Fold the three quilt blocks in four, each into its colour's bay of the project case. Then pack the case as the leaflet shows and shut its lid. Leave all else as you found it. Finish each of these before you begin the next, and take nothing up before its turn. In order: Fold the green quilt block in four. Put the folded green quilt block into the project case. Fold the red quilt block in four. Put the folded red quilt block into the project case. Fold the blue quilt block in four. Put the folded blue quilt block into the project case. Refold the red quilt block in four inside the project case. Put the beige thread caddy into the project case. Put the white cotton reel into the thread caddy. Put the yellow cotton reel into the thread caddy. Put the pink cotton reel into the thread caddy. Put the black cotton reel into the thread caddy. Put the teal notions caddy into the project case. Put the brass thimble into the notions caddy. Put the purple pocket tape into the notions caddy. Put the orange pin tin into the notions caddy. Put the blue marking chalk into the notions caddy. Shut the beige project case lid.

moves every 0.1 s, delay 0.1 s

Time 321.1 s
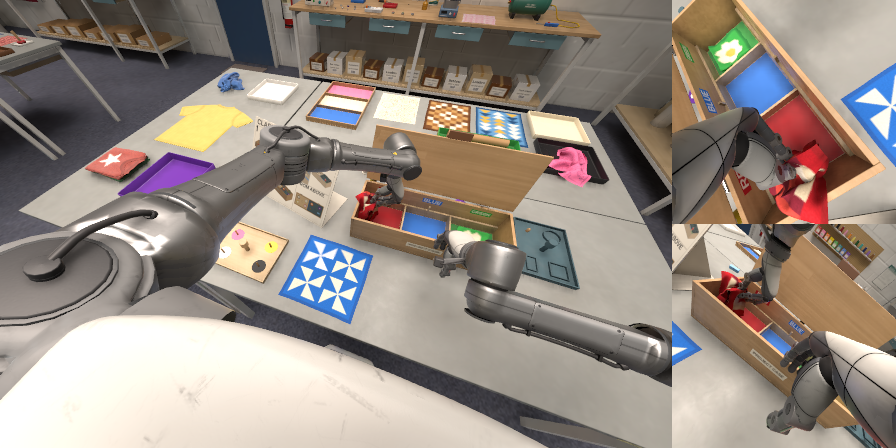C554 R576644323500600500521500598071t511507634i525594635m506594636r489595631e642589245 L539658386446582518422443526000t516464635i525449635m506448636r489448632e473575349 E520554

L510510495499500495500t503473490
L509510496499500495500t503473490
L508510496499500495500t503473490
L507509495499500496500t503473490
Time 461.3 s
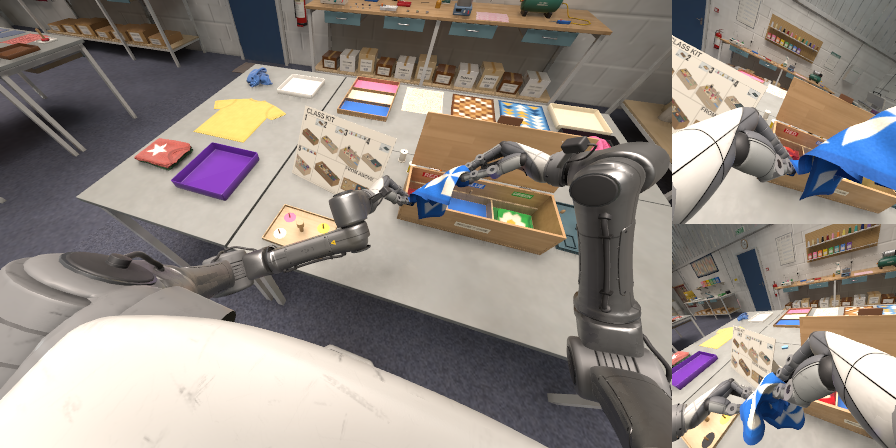C554 R580591353429569513518500598000t517542635i525555636m507555637r488551631e619614254 L553623363585552500500500400000t517457635i518446635m506450635r489448632e434631306 E520554

R499505497500500502500t503527489 L479479505500506508500t503473489
R499506498500500502500t503527489 L479479505500506508500t503473489
R499507498500500502500t503527489 L480478505501506507500t503473489e478468529
R499507498501501503500t503527489 L481477505501507508500t503473489
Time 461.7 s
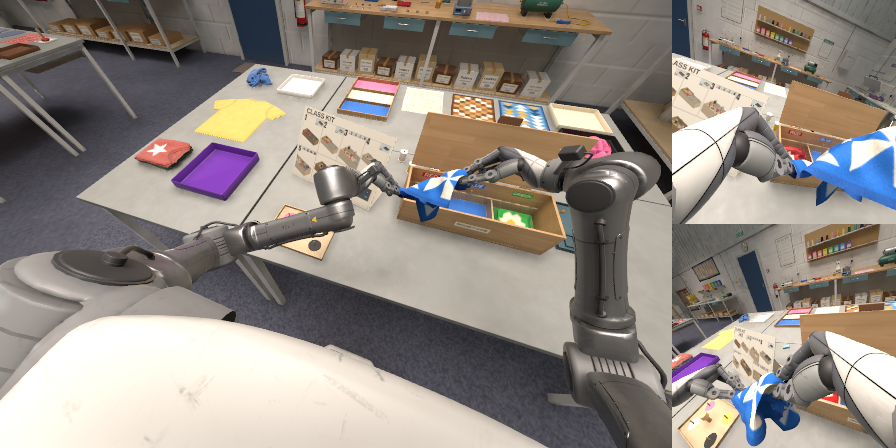C554 R580594353427567513518500598000t517542635i525555636m507555637r488551631e618617252 L544615365579561494492500400000t517457635i519446635m506450635r489448632e424620318 E520554

R499506498501502503500t503527489 L482477504502507508500t503473489
R498507498501503503500t503527489 L482476504502507508500t503473489
R498507498501503503500t503527489 L482476503502508509500t503473489
R498508498501502503500t503527489 L482476503501508509500t503473489
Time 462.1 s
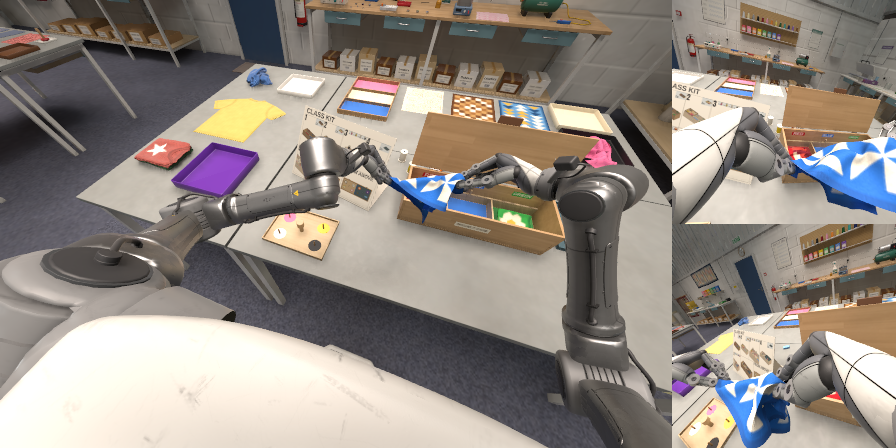C554 R580597353424563516521500598000t517542635i525555636m507555637r488551631e616620249 L536605367570570488482501402000t517458635i519446635m506450635r489448632e415606329 E520554

R498508498501502503500t503527489 L484475503501508508500t503473489
R498508498501503504500t503527489 L485474503502508508500t503473489
R498508498501503504500t503527489 L486474503502507508500t503473489
R498507498t503527489 L488479502501505507500t503473489
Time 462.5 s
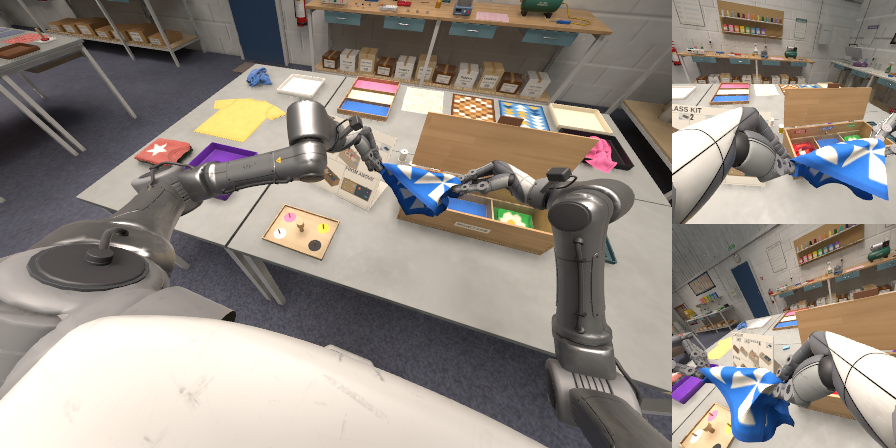C554 R579601352422559520524500597000t517542635i525555636m507555637r488551631e612624245 L529595368560578483471501404000t517458635i519446635m506450635r489448632e409590336 E520554

R499505498500501501500t503527489 L492485501501504505500t503473489
R499503499500501501500t503527489 L496492500t503473489
R500500499t503527489 Lt503473489
Rt503527489 Lt503473489
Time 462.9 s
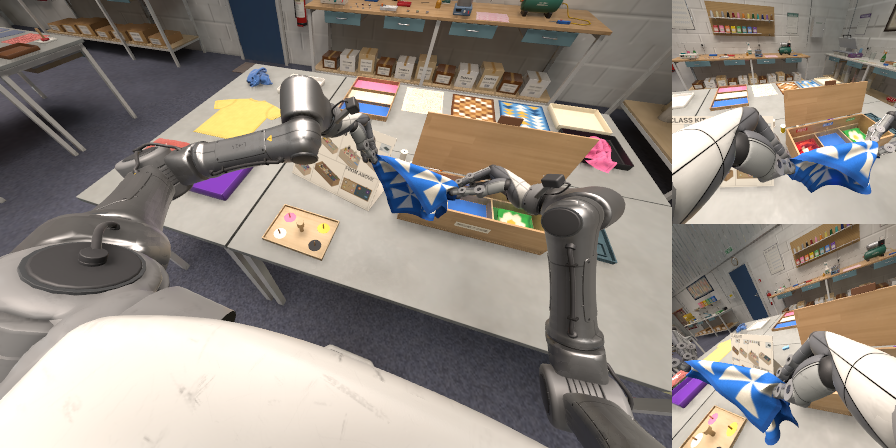C554 R578603352421557521526500597000t517542635i525555636m507555637r488551631e610626243 L526591369554582481467500406000t517458635i519446635m506450635r489448632e406581340 E520554

Rt503527489 Lt503473489
Rt503527489 Lt503473489
Rt503527489 Lt503473489
Rt503527489 L500499498t503473489
